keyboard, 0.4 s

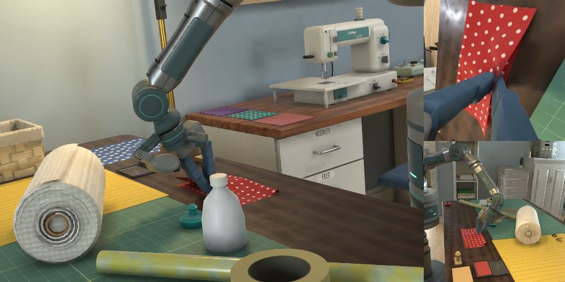R -52 383 1253, 39 88 26, -74 47 -49, 1. Camera 405, -2 22 98, 99 11 0

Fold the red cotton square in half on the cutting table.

> a1 f1 x1
